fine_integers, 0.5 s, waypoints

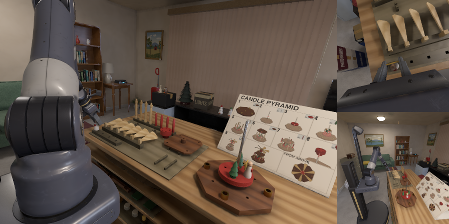R 392 403 950, 50 0 -87, 0 -100 0, 33. Base. Camera -52 -377 1287, 77 57 -30, 61 -79 7
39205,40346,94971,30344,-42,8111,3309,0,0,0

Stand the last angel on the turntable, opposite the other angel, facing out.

39888,36026,98330,30335,94,8246,2907,14,21,1
